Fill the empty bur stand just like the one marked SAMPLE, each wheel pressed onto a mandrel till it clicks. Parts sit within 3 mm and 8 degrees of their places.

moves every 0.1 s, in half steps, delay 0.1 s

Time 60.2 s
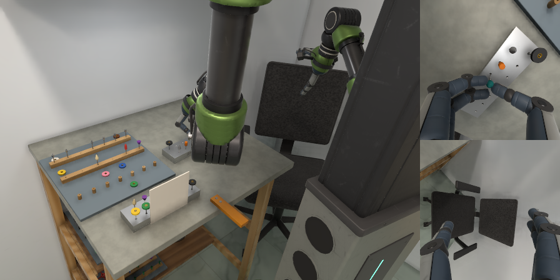C533 R592594508485565574493424565126t500425646i512574647m488574647e615585403 L501646469500600500402500522003t500510629i512488631m488493630e513586379

hold
hold
hold
L501500498
hold
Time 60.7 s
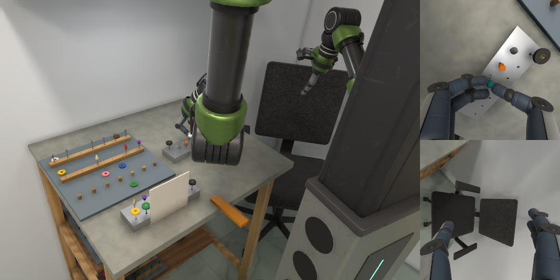C533 R592594508485565574493424565126t500425646i512574647m488574647e615585403 L501647469500600500402500522003t500510629i512488631m488493630e513586379

hold
L501506498t500495498i500507496m500502499
L501512498t500495497m500503498
L499518497t500498499i500502499m500501500
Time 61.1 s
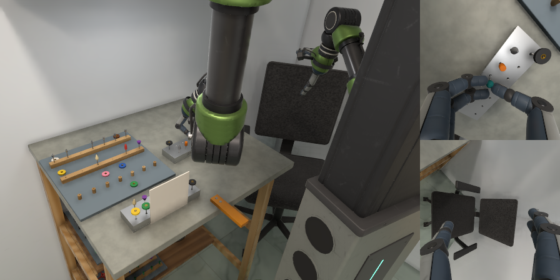C533 R592594508485565574493424565126t500425646i512574647m488574647e615585403 L501647469500600500402500522001t500510629i512489631m488493629e513586379

L499520497t500502500i500499500m500498501
Lt500503500i500498500m500496501
Lt500504500i500496500m500495500
Lt500505500i500495500m500494500
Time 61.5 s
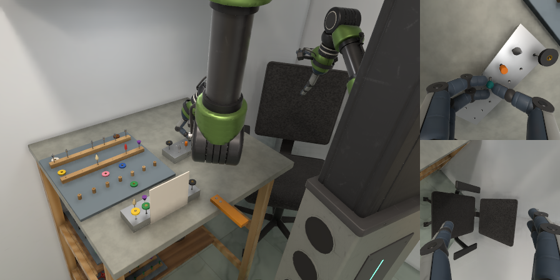C533 R592594508485565574493424565126t500425646i512574647m488574647e615585403 L501650469500600500402500522005t500512629i512487631m488492629e513586379

Lt500507500i500494500m500491501
Li500497500
Lm500495501
hold
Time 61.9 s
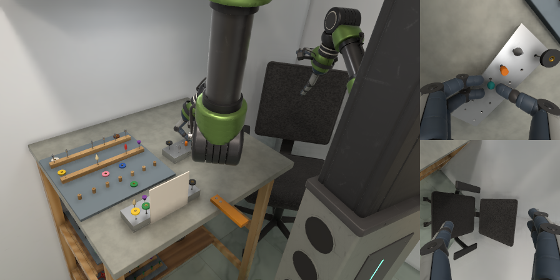C533 R592594508485565574493424565126t500425646i512574647m488574647e615585403 L501650469500600500402500522019t500519629i512482631m488483630e513586379

hold
L500490500m500499500
L498480499
L490462500500496500500
L476448500500490500500t500501500i500499500m500499500
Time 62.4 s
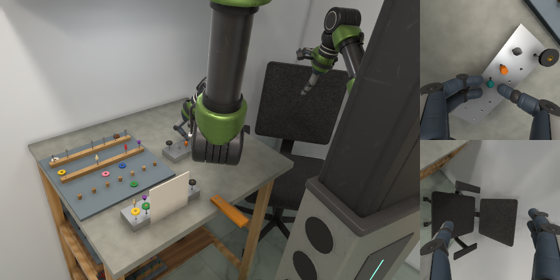C533 R592594508485565574493424565126t500425646i512574647m488574647e615585403 L501649469500600500402500522020t500520629i512482631m488482631e513586379

L446452504500478500500
L417466508500466500500
L392482512500456500500
L380492514500452500500i500499500m500499500
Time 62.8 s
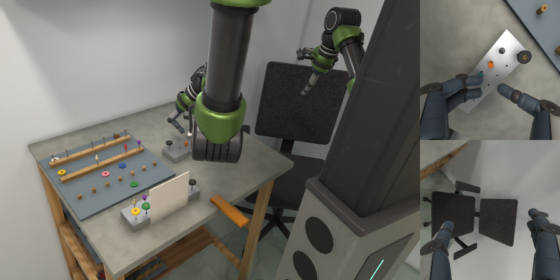C533 R593594508484565574493424565126t500425646i512574647m488574647e615585403 L492642470500600500400500510022t500520629i512481631m488481631e512586383

L376494514500450500500
L374496513500448500500t500501500
L374496513499448502500
L374496513501448503500t500501500i500499500m500499500
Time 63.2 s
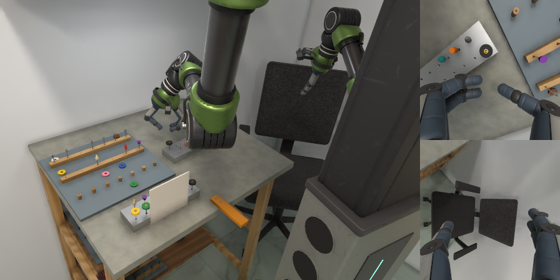C533 R592594508485565574493424565126t500425646i512574647m488574647e615585403 L472641473501600500402501482023t500521629i512480631m488480631e507583393

L374496513501448503500
L374496513501450503500t500501500
L374496513500450500500
L378496511500450500500
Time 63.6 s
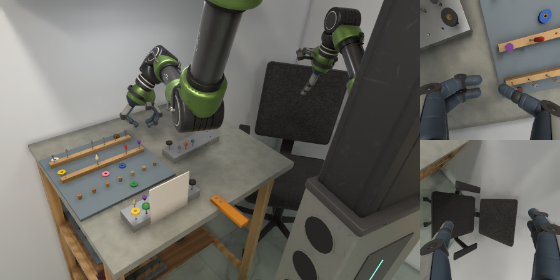C533 R592594508484565574493424565126t500425646i512574647m488574647e615585403 L452641475500600500411500455025t500522629i512479631m488479631e498579405

L396508510500458500500
L419522507499466502500
L451532505499480502500
L476534500
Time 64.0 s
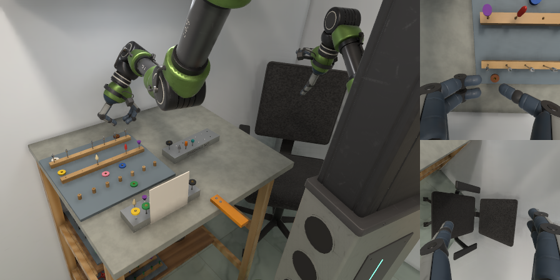C533 R592594508485565574493424565126t500425646i512574647m488574647e615585403 L435643477501600500424500436026t500522629i512479631m488479631e488571415

L492524497502496501500
hold
hold
L501500498
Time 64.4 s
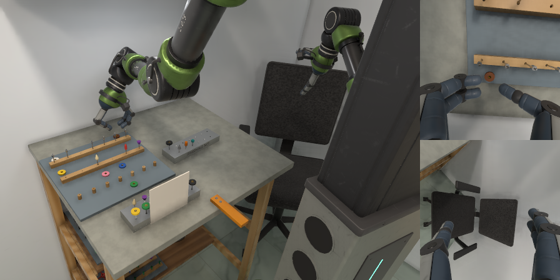C533 R592594508485565574493424565126t500425646i512574647m488574647e615585403 L433647477500600500426500433026t500522629i512479631m488479631e487571416

hold
hold
L501510503
L501524503
L499540504
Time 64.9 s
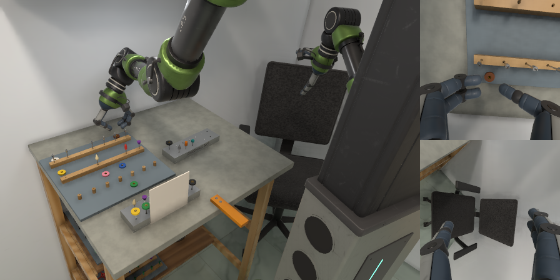C533 R592594508485565574493424565126t500425646i512574647m488574647e615585403 L433648478500600500426500433026t500522629i512479631m488479631e487570417

L499548502
L500542500
L501530498
hold
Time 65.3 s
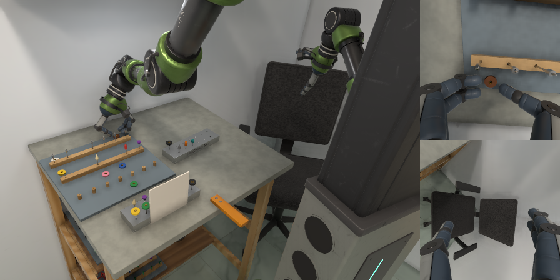C533 R592594508485565574493424565126t500425646i512574647m488574647e615585403 L433655478500600500426500433026t500522629i512479631m488479631e485567420

hold
hold
hold
L501502498
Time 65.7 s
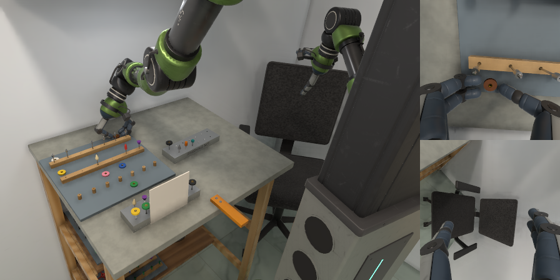C533 R592594508485565574493424565126t500425646i512574647m488574647e615585403 L433656478500600500426500433025t500522629i512479631m488479631e485567420

Lt500496501i500506500m500505500
hold
Lt500496501i500506500m500505500
Lt500495500i500506500m500505500
Lt500495500i500506500m500505500
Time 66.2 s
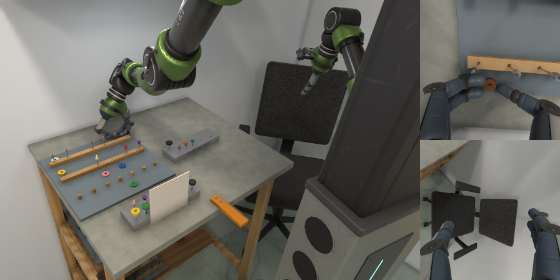C533 R592594507485565574493424565126t500425646i512574647m488574647e615585403 L432656478500600500426500433016t500519630i512486631m488485631e485566420

Lt500495500i500506500m500505500
Lt500500499i500501499m500505500
Lm500505500
L504504498t500496498i500504498m500502499
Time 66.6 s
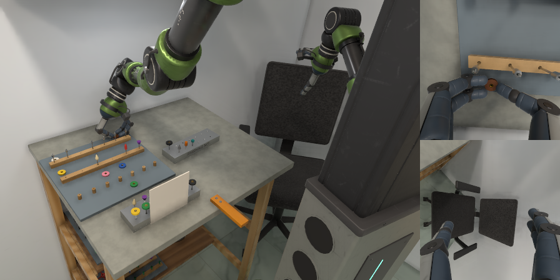C533 R592594508485565574493424565126t500425646i512574647m488574647e615585403 L433656478500600500426500433012t500518629i512488631m488490631e485566421

Lt500494498i500505498m500502498
Li500504498
hold
Lt500496499i500505498
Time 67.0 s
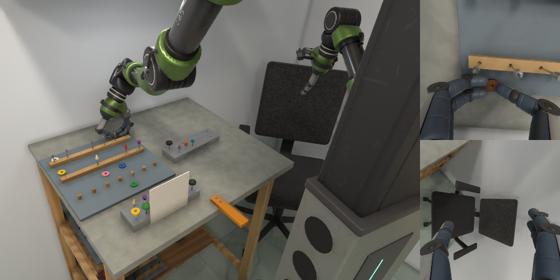C533 R592594508485565574493424565126t500425646i512574647m488574647e615585403 L433656478500600500426500433011t500517629i512488631m488490631e485567420

hold
L504500498
L504494498
L504482498
L506460495500502500500
L510440492500506500500t500496498m500502499
L520430489500518500500t500495498
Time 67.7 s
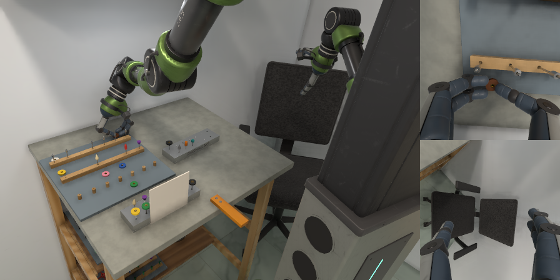C533 R592594508485565574493424565126t500425646i512574647m488574647e615585403 L433653478500600500425500434009t500516629i512489631m488490630e487569417

L528430488500530500500t500495497
L536434483500540500500t500494497i500505497m500503498
L540438481500542500500
L537450482500540500500t500493496i500506497m500504498
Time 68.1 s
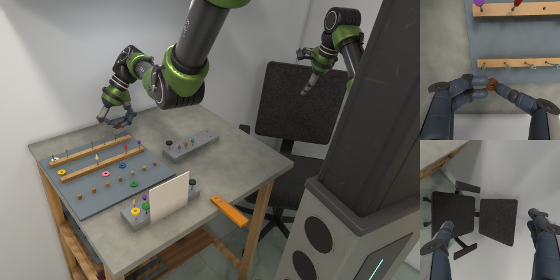C533 R592594508485565574493424565126t500425646i512574647m488574647e615585403 L437642476500600500416500446009t500516629i512489631m488490630e493576408

L530464484500534500500
L520488489500524500500
L512504494t500491495i500507496m500505497
L506512495
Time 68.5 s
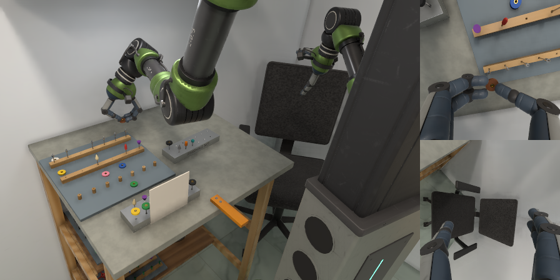C533 R592594508485565574493424565126t500425646i512574647m488574647e615585403 L442637474500600500407500462009t500516629i512489631m488490630e497579403

Lt500490494i500508495m500506497
hold
hold
Lt500489493i500510494m500507496
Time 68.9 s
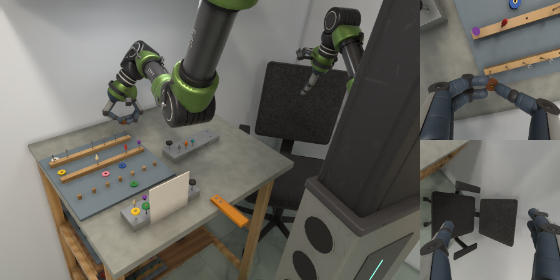C533 R592594508485565574493424565126t500425646i512574647m488574647e615585403 L442639474500600500407500463009t500516629i512489631m488490630e497579403

hold
Lt500488492m500508496
hold
Lt500487492i500511494
Lt500486491i500512493m500509495
hold
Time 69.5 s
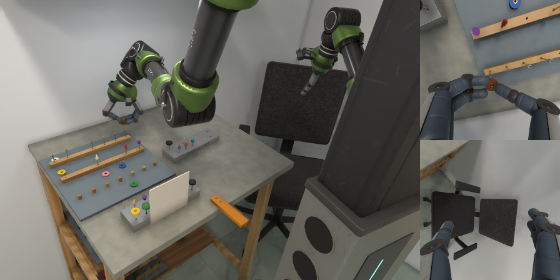C533 R592594508485565574493424565126t500425646i512574647m488574647e615585403 L442639474500600500407500463009t500516629i512489631m488490630e497579403

L503502499
L504512501t500485490i500513492m500510494
L504524501
L504532501
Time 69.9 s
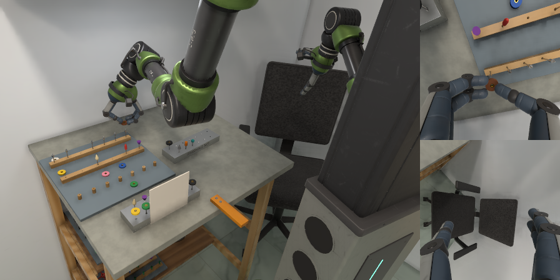C533 R592594508485565574493424565126t500425646i512574647m488574647e615585403 L443640474500600500407500463009t500516629i512489631m488490630e497579403

L504532498
L504526498
L501520498
L501516498
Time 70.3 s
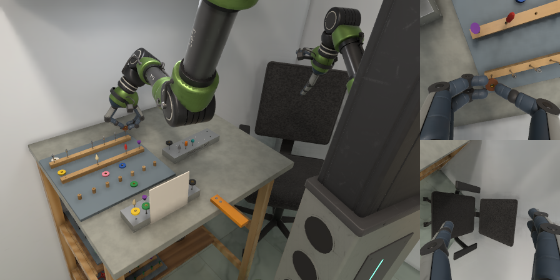C533 R592594508485565574493424565126t500425646i512574647m488574647e615585403 L443645474500600500407500463009t500516629i512489631m488490630e497579403

L501512498
hold
hold
hold
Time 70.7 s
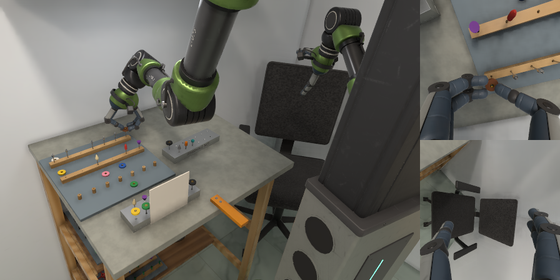C533 R593594507484565574493424565126t500425646i512574647m488574647e615585403 L443646474500600500407500463009t500516628i512489631m488490630e497579404

hold
L501498498
L502486497
L505462496
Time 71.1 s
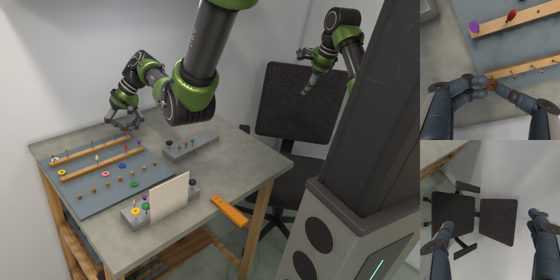C533 R592594508485565574493424565126t500425646i512574647m488574647e615585403 L443646474500600500407500463009t500516628i512489631m488490630e497579403

L512438496500502500500
L529428493500510500500t500488493i500511494m500508496
L550436488500522500500
L573458482500532500500t500487492i500512493m500509495
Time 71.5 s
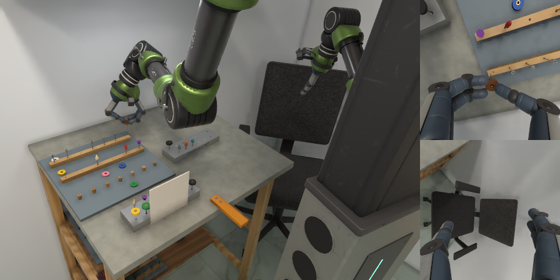C533 R592594508485565574493424565126t500425646i512574647m488574647e615585403 L446636474500600500405500467009t500516628i512489632m488490631e499580400

L587478480500540500500t500486491i500513492m500510494
L598492478500544500500t500485491m500511494
L601500477498548499500
L604502477498548499500t500487492m500510495
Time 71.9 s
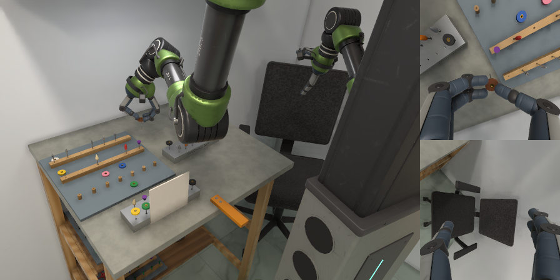C533 R592594508485565574493424565126t500425646i512574647m488574647e615585403 L461633471499600500401499490009t500516628i512489632m488490631e506584391

L604504477500548500500t500488493i500511493m500509495
L601504477500546500500t500489494i500510494m500507496
L598504478500544500500i500511494m500508496
L587508480501540498500
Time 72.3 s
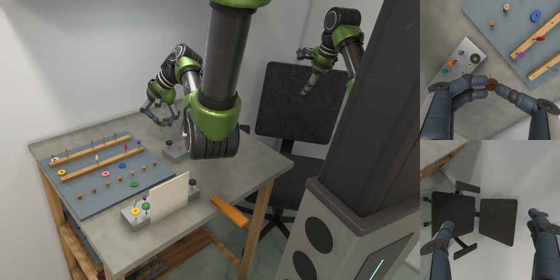C533 R592594508485565574493424565126t500425646i512574647m488574647e615585403 L477634467499600500401499516009t500516628i512489632m488490631e511586380

L570514483501534498500
L545520488
L525522493i500510494m500507496
L509518497
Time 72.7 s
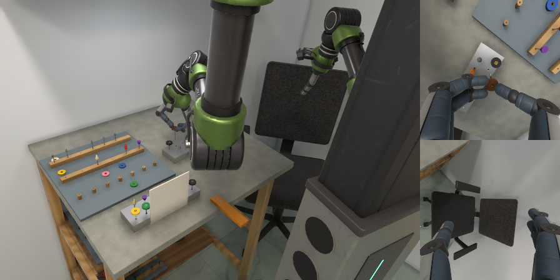C533 R592594508485565574493424565126t500425646i512574647m488574647e615585403 L486637465499600500405499530009t500516629i512489632m488490631e512586374

hold
hold
hold
hold
hold
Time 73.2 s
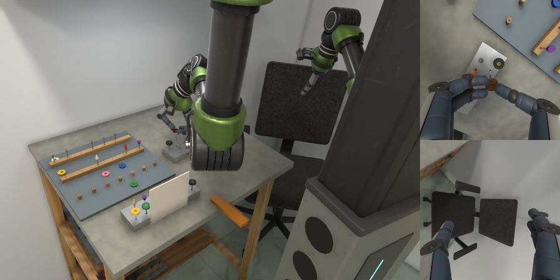C533 R592594508485565574493424565126t500425646i512574647m488574647e615585403 L487638465500600500405500531009t500516629i512489632m488490631e513586374

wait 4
L499506497
L499512497
L499516497
L499516497
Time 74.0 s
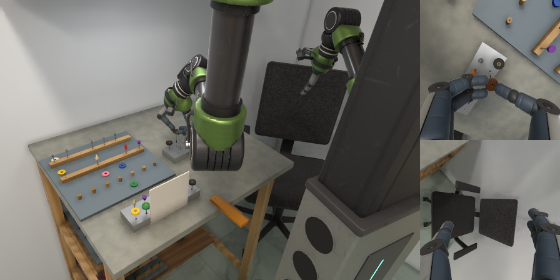C533 R592594508485565574493424565126t500425646i512574647m488574647e615585403 L487639465500600500405500530009t500516629i512489632m488490631e513586374

L499516497500502500500
L499516497
L499514497
L501512498
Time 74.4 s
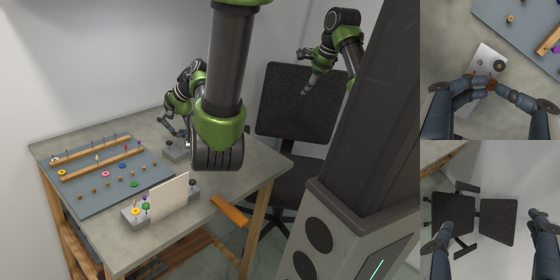C533 R592594508485565574493424565126t500425646i512574647m488574647e615585403 L487642465500600500405500531009t500516629i512489632m488490631e513586374

L501508498
hold
hold
hold
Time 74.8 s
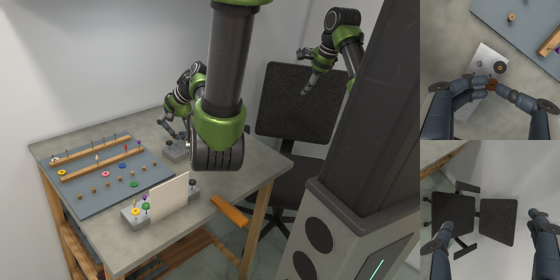C533 R592594508485565574493424565126t500425646i512574647m488574647e615585403 L487643465500600500405500531009t500516629i512489632m488490631e513586374

L499506497
L499512497t500492496i500508495m500506497
L499516497t500497499i500503499m500502499
L501518498t500501500i500499500m500499500
Lt500502500i500497500m500497500
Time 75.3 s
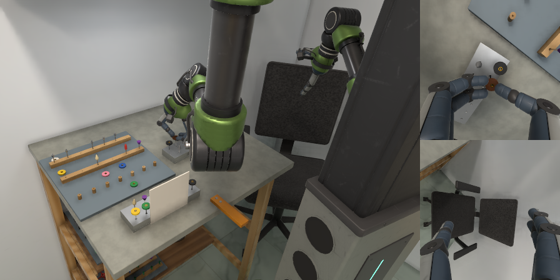C533 R592594508485565574493424565126t500425646i512574647m488574647e615585403 L487645465500600500405500531009t500516629i512489632m488490631e513586374

Lt500504500i500496500m500496500
Lt500505500i500495500m500495500
Lt500503500i500494500m500494500
Lt500499500m500495500
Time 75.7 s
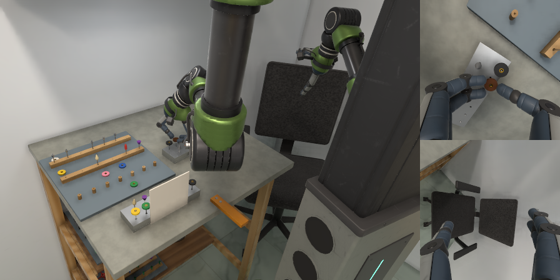C533 R592594508485565574493424565126t500425646i512574647m488574647e615585403 L487647465500600500405500531018t500520629i512484632m488486631e513586374

Lt500499501i500498499
L499494497
L499486497
L491476496500496500500
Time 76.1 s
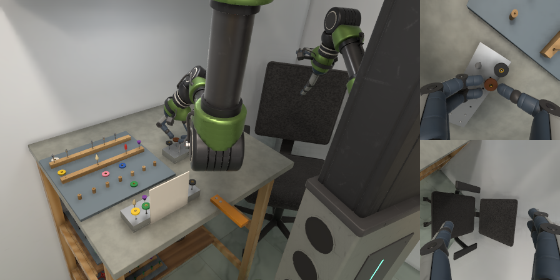C533 R592594508485565574493424565126t500425646i512574647m488574647e615585403 L487646465500600500405500531021t500520629i512482631m488482631e513586374

L477468491500490500500
L453468484500480500500
L424478476500468500500
L401488470500460500500
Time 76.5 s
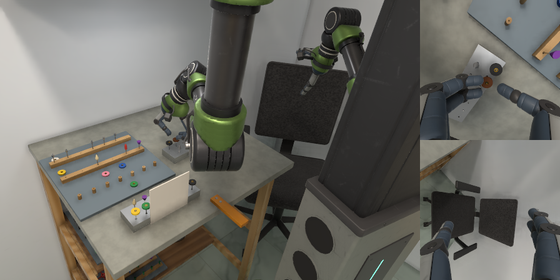C533 R592594508485565574493424565126t500425646i512574647m488574647e615585403 L482642464500600500403500525021t500520630i512482631m488482631e512586374

L389496467500454500500
L385498466500452500500t500501500i500499500m500499500
L383498465499452502500
L384498464499452502500
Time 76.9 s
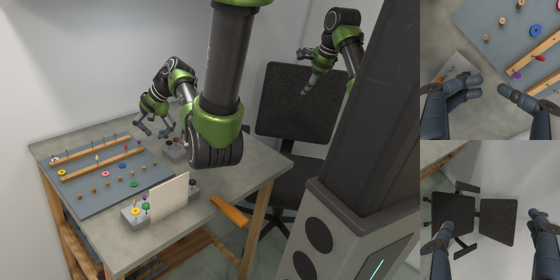C533 R592594508485565574493424565126t500425646i512574647m488574647e615585403 L465641459501600500400501500022t500520630i512481631m488481631e510586378

L384496464499452502500
L384498464499452502500i500499500m500499500
L383496465499452502500
L384498464499452502500
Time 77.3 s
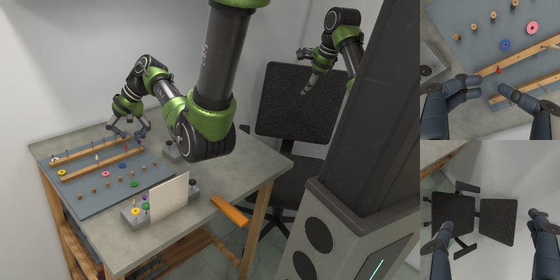C533 R592594508484565574493424565126t500425646i512574647m488574647e615585403 L446641454501600500403501474023t500521630i512480631m488480631e504585384

L384496464499452502500
L384498464500452500500t500501500
L383496465500452500500
L383496465500452500500
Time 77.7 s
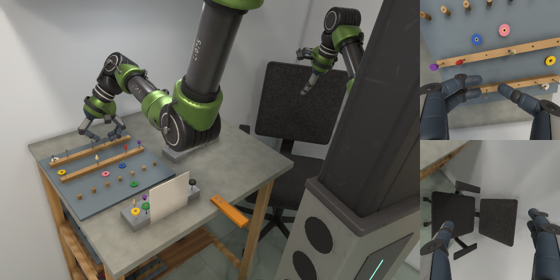C533 R592594508485565574493424565126t500425646i512574647m488574647e615585403 L427641448501600500414501449024t500521630i512480631m488480631e495582391

L383496465499452502500
L386498465499452502500t500501500i500499500m500499500
L390498465499452502500
L404506470499458502500
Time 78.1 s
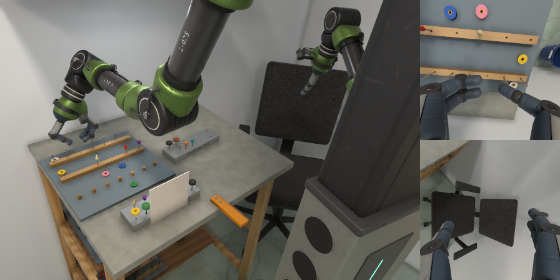C533 R592594508485565574493424565126t500425646i512574647m488574647e615585403 L408641443501600500430501428025t500522630i512480631m488479631e482577398

L427520476499468502500
L453532484501480503500
L475534490
L491526496502496501500
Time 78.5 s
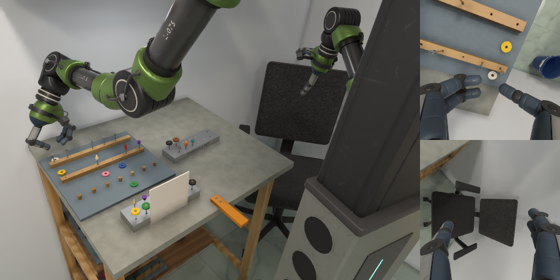C533 R592594508485565574493424565126t500425646i512574647m488574647e615585403 L396645440501600500444500417026t500522630i512479631m488479631e472571402

L499514497
hold
hold
hold
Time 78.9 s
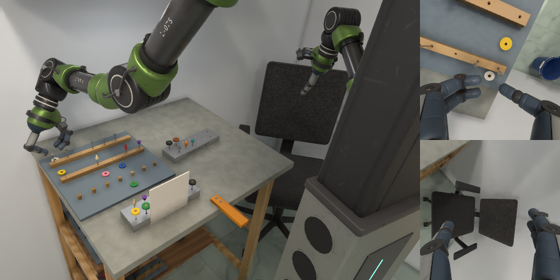C533 R592594508485565574493424565126t500425646i512574647m488574647e615585403 L396647439501600500445501417026t500522630i512479631m488479631e471570402

L502512501
L502526501499500502500
L503540502
L503546502
L502542501
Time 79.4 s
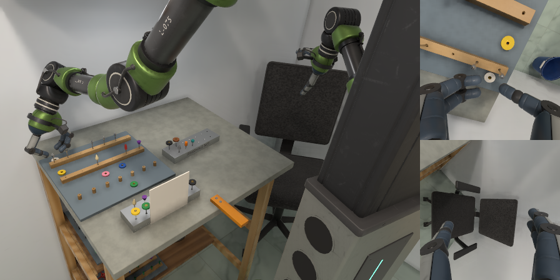C533 R592594508485565574493424565126t500425646i512574647m488574647e615585403 L396652440500600500445500417026t500522630i512479631m488479631e470569404

L501530498
L501516498
hold
hold
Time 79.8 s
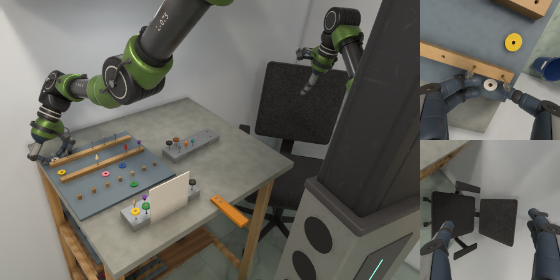C533 R592594508485565574493424565126t500425646i512574647m488574647e615585403 L395656440500600499445500417025t500522629i512479631m488479631e468567405

hold
hold
Lt500497501i500504500m500505500
Lt500496501i500505500
Li500505500m500505500
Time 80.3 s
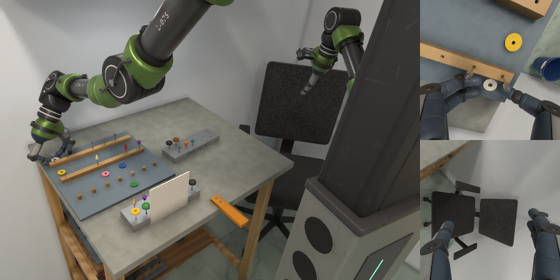C533 R592594508485565574493424565126t500425646i512574647m488574647e615585403 L395656440500600499445499416023t500521629i512481631m488481631e468567405

Lt500495500i500505500m500505500
Lt500495500i500505500m500505500
Lt500495500i500505500m500505500
Lt500499500i500501500m500505500
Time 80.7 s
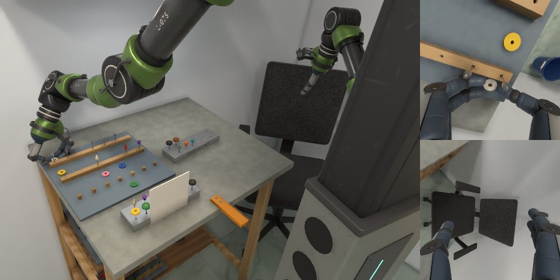C533 R592594507485565574493424565126t500425646i512574647m488574647e615585403 L395656439500600499445499417014t500518630i512486631m488487631e468567405

Lm500505500
Li500501499m500501499
Lt500493496i500505497m500504497
Lt500493497
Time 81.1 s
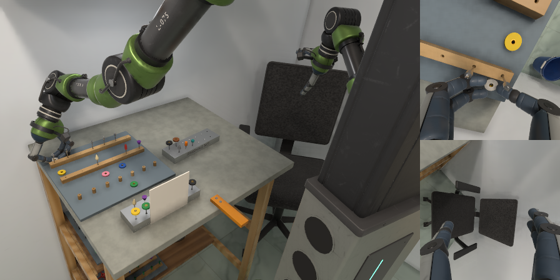C533 R592594508485565574493424565126t500425646i512574647m488574647e615585403 L395656440500600500445499417012t500517629i512487631m488490631e468567405

Lt500495498i500504498m500503498
Lm500502499
hold
L504502498m500503498
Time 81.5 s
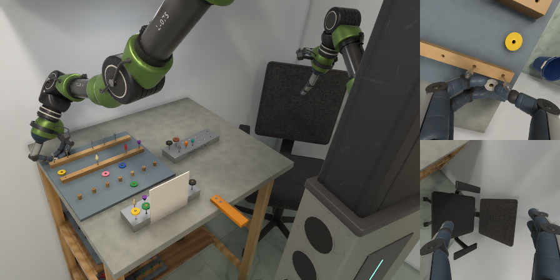C533 R592594508485565574493424565126t500425646i512574647m488574647e615585403 L395656440500600500445499417009t500515628i512487631m488490631e468567405

L504496498
L504488498t500496499i500505498m500504498
L506468499500502500500
L511444498500504500500t500494498i500505498m500504498
